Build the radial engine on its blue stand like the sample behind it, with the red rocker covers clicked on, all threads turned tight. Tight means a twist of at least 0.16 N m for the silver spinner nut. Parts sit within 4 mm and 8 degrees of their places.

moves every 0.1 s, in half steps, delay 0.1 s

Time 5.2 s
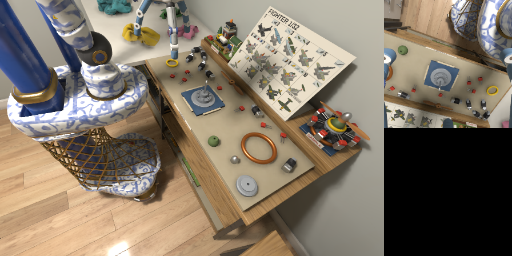C554 R490566374499600501471499596142t500418647i571541647m429541647e411515380

hold
B500496505
B500486518
B500474533
B501466542
B501464545
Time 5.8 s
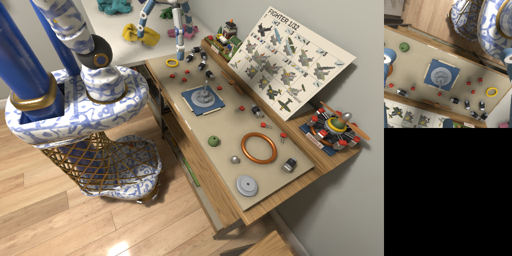C554 R494566372500600501464499593142t500418647i571541647m429541647e413515375

B501468539
B500478527
hold
hold
hold
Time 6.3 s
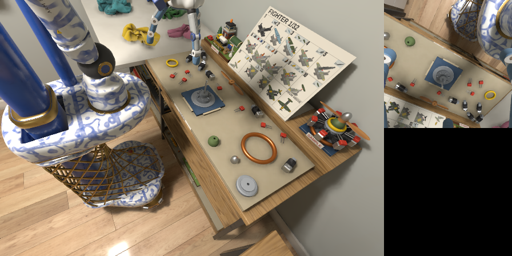C554 R500566368499600501455499589142t500418647i571541647m429541647e420515362

hold
hold
hold
hold
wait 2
R504498500498502500500
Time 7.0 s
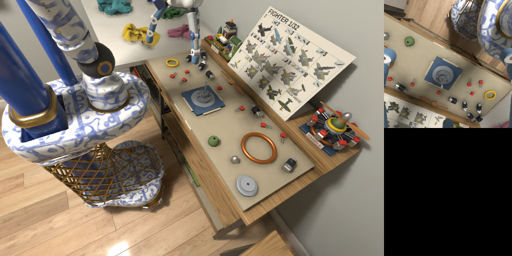C554 R500566369499600501455499589142t500418647i571541647m429541647e420515362

R514492501496504498500
R528484504494506496500e518490531
R542480505490510495500e531486548
R556480506486512495500e544486557
R570482507484514493500e558488562
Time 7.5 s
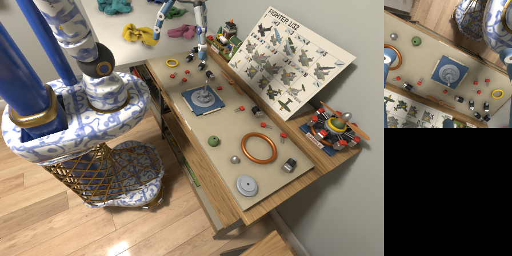C554 R506563369502600496460505591142t500418647i571541647m429541647e424513368

R586488508484516493500e573492566
R600500505484514495500
R612518498486514495500
R621536491488514497500e618524539
R626554481492514497500e627536519
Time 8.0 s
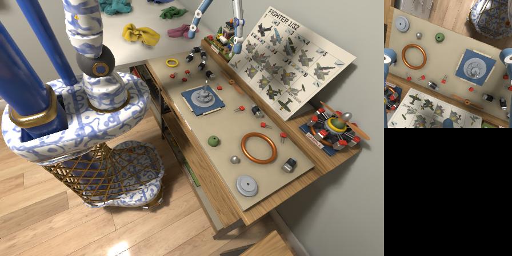C554 R527561370504598483471518594142t500418647i571541647m429541647e447512386

R627576465498514500500e630548499
R622594455502514500500e626560481
R610608444506514498500e615570462
R595616435510514499500e602576449
R577618429514514499500e587578438
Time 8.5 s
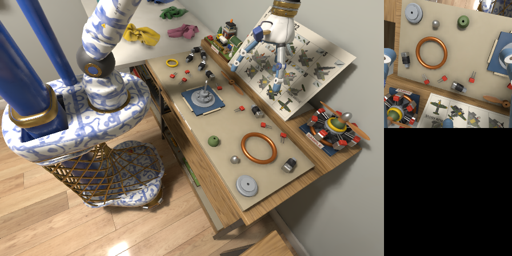C554 R563584360500598480486519597142t500418647i571541647m429541647e483528384

R564614426516516497500e569576433
R547604429516516495500e551572436
R533592436514514495500e536564440
R522576447512512495500e524552448
R515556459508510497500e515540459
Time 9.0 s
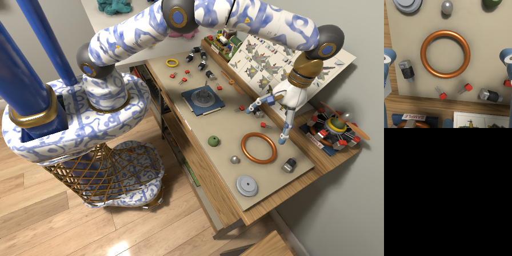C554 R579614342498600495500505600142t500418647i571541647m429541647e501549366

R508536473506508496500
R503518486
R500504496
hold
hold
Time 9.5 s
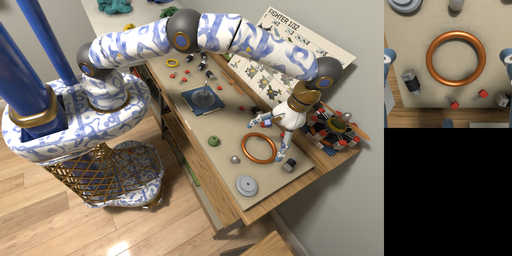C554 R581623336500600500506500600142t500418647i571541647m429541647e504555360

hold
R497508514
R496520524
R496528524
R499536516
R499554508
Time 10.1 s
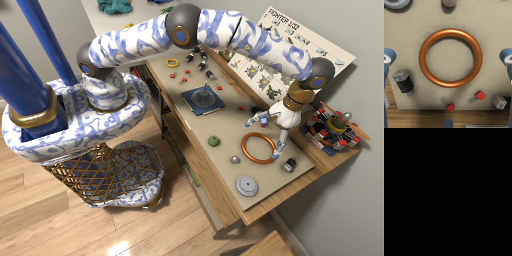C554 R581627340500600500506500600142t500418647i571541647m429541647e503553362

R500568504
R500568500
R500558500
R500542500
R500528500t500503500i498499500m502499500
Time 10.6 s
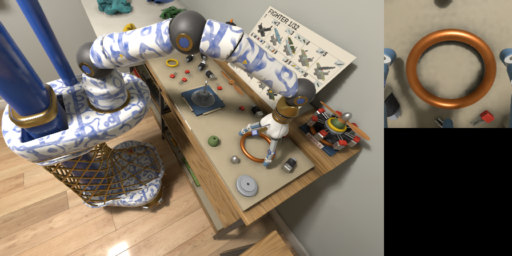C554 R580643341500600500506500600142t500418647i571541647m429541647e505557362

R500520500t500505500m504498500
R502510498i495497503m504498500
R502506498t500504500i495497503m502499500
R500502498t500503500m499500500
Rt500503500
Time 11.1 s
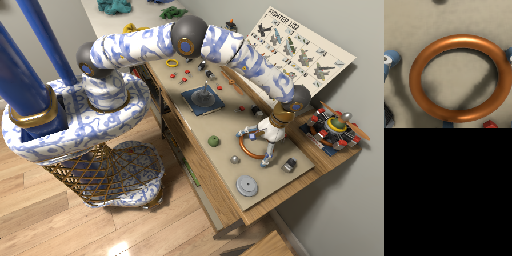C554 R580647341500600500506500600142t500424647i576544644m432540646e506559361

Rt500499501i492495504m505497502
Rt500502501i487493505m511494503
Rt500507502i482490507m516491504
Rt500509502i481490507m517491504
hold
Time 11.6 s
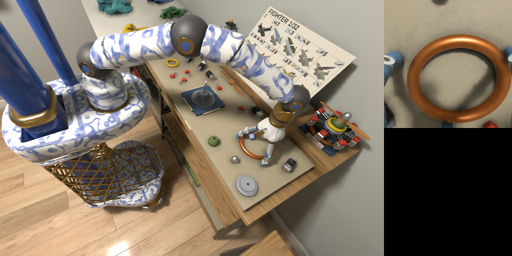C554 R580647341500600500506500600140t500428648i574541645m432537647e506559361

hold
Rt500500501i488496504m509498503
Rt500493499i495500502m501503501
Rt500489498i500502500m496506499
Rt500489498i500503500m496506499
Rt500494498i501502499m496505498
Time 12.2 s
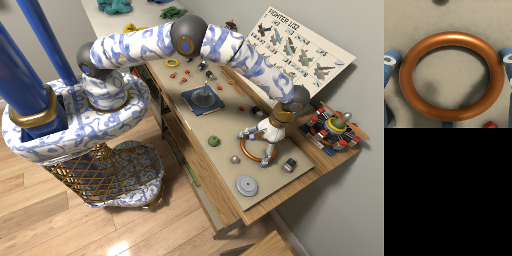C554 R580647341500600500506500600142t500422648i571540647m432539647e506559361

R500498500i500502499m498502499
R500486500
R500474500i501500500
R500468500i500499500
R500468500
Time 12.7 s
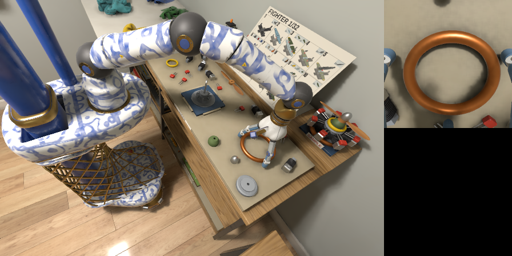C554 R580644341500600500506500600142t500418646i571542646m429542646e505558361

R500470500
R500468500
R500468500
R500470500
R500482500
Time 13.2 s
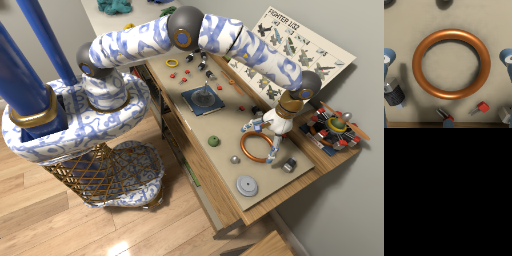C554 R580635341500600500506500600142t500418646i570541646m429542646e504555362

hold
hold
R498514506
R495532510
R495546508
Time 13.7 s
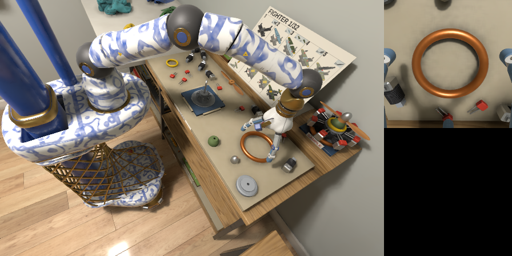C554 R580636341500600500506500600142t500418646i570541646m429542646e504554362

R498550504
R500544502
R500532500t500504500i497498500m503498500
R500518500t500506500i495497500m505497500
R500508500t500506500m505497500
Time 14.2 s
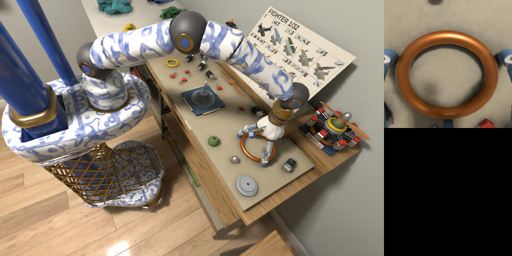C554 R580647342500600500506500600142t500420646i569539647m431540646e505557362

R500502500t500504500i496498500m504497500
Rt500501501i498499501m503498501
Rt500505502i492496502m508495503
Rt500509503i487492504m514492504
Rt500511503i486492504m515491504
hold
R500498500i486492503m513492503
R498482502
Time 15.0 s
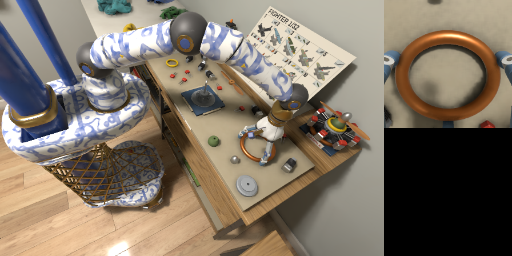C554 R580647342500600500506500600134t500424647i564537647m435538647e506558362

R493462508
R478444524
R465432544
R451432561
R445440568502500502500
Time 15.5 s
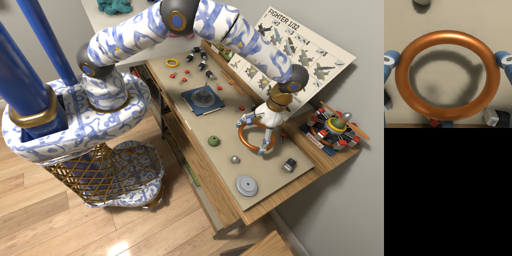C554 R574634349501600500506500600134t500424647i564537648m435537647e500547365

R440448574
R438454578
R436458580
R436462580
R434466581
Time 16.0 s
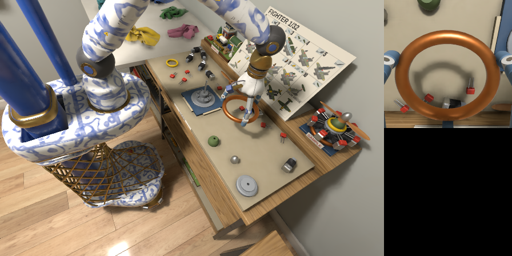C554 R559623367500600500506500600134t500424647i564537648m435537647e484529375

R434468581
R434474581
R434478583
R436486582i488492503m514493503
R440494574
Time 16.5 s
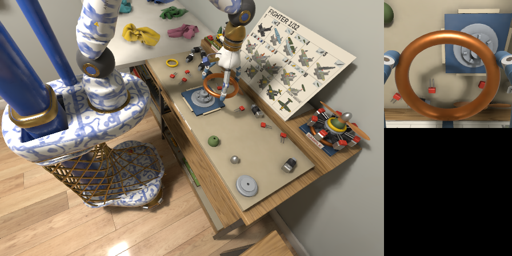C554 R539615392500600500506500600134t500424647i564537648m435537647e467518383

R454502557
R469508538
R487506519
hold
hold
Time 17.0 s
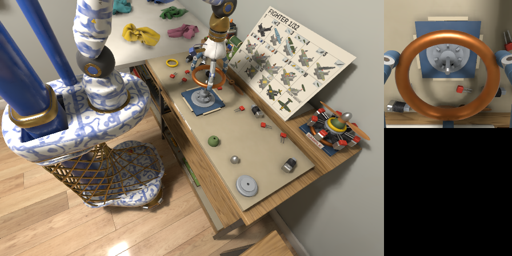C554 R530615403499600500506500600134t500424647i565536647m436538647e460516387

R500500500
R498502500
R498516500i486492503m513491503
R498536498
R496562498
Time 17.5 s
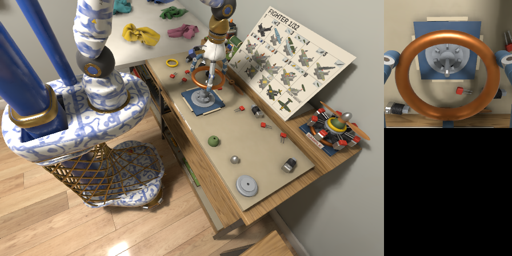C554 R530618403499600500506500600134t500424647i565536648m435537647e460516387

R494580498
R496584498
R498578500
R500558500
R500538500t500508502i490494503m510494503
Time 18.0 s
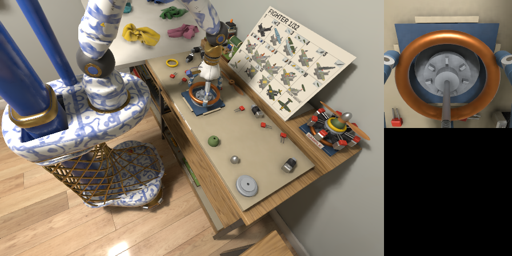C554 R529639402499600500506500600134t500424647i564536648m435537647e471520388

R500526500t500503501i497498501m503498501
R498520500t500499500i501500500m499500500
R500510500t500499500i501501500m499501500
Rt500499500i501501500m498501500
Rt500498500i502501500m498501500
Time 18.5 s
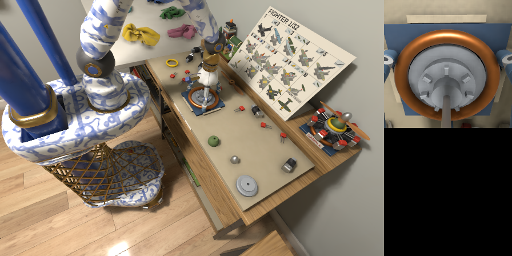C554 R529645402499600500506500600139t500421647i567538647m433538647e475523388

Rt500496500i502502500m497502500
Rt500497500
Ri502502500m498501500
Rm499501500
hold
R500496500i501501500
R500490500
R500482500
R500478500t500503500i497499500m502499500
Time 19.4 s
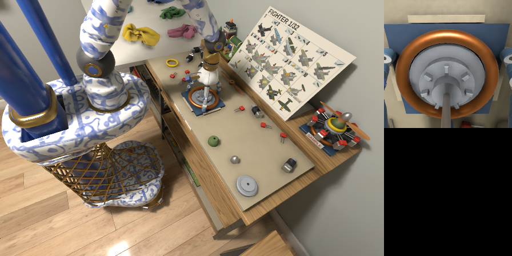C554 R529643402499600500506500600142t500418647i571541647m429541647e475522388

R498478502t500509500i492496500m507496500
R494478506500498500500t500512500i490494500m510494500
R489478513t500510499i492495499m509495499
R485480519500496500500t500508499i492495499m509495499
R482482525500494500500t500506500i491495500m510494500
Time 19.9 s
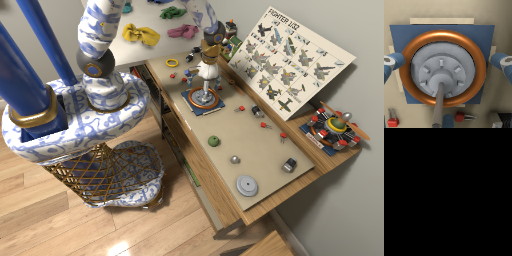C554 R528638404500600500505500600124t500430647i561535647m439535647e470520388

R480484531500494500500t500505500i490494500m511494500
R479486537500492500500t500506500i490494500m511494500
R479486539500490500500t500507500i490494500m510494500
R481488541500488502500t500508500i490494500m510494500
R483490543500488502500t500508500i490494500m510494500
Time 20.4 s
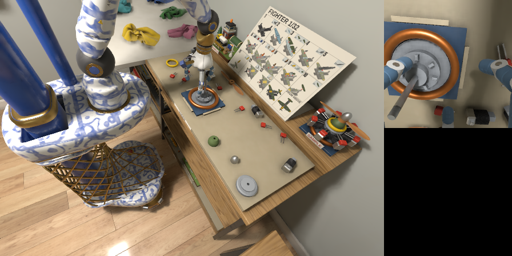C554 R522633412500600500498500600095t500440647i547527647m455526646e465518390

R487492545502488500500t500509500i490494500m510494500
R489494545502486500500t500509500i490494500m510494500
R491494545500486500500t500509500i489494500m510494500
R495494546500486500500t500512500i494497500m504498500
R499496546500486500500t500512500i495497500m504498500
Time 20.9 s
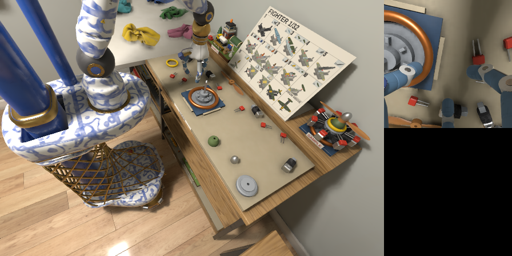C554 R518631426500600499484500599060t500455647i530518647m471517647e464518393

R501498546500484500500t500512500i497498500m503498500
R503498546502484500500t500501499i496497499m504498499
R507498547502486500500t500504499i491495498m509495498
R509500547500486500500t500504500i499500500m501500500
R511500545500484500500t500504500i497499499m502499500
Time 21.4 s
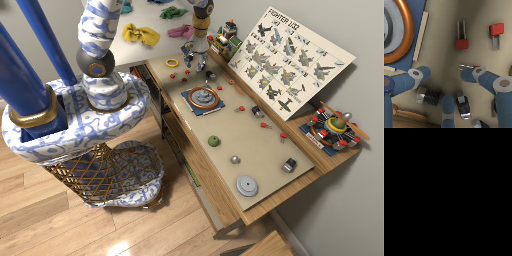C554 R519631439499600500470500595042t500466646i523513646m477513646e467520397

R513502543500484500500t500500501i504502501m496502501
R515502543502486500500t500501501
R517502543502488500500
R519502541500488500500
R523504542500488498500
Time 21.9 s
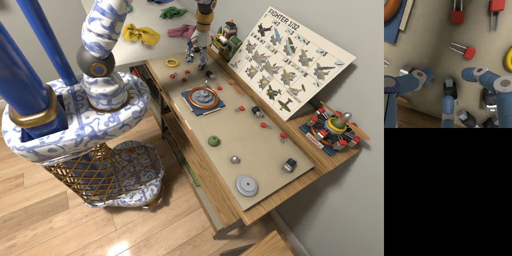C554 R523631451499600500458500591044t500470647i526515647m474515646e473524403

R523506540500488498500
R523508538500490500500
R523508536500492500500
R522508534502494498500
R516508527502496498500
